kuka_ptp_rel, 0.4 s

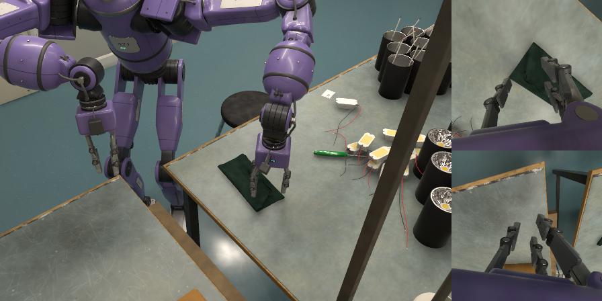R joints 127 48 -87 113 82 -74 75, 543 70 159, 25 9 -97, -35 94 0, 30. L joints 83 110 -80 103 101 -58 -170, 469 508 49, 0 0 -100, -4 -100 0, 70. Torso joints 358. Camera 1321 472 965, -73 -8 -68, -11 99 0

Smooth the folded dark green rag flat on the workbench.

R: GRIP(29.5)
L: PTP_REL {A1 0.07, A2 -0.58, A3 0.53, A4 0.02, A5 -0.43, A6 -0.47, A7 5.58}
L: GRIP(40.0)
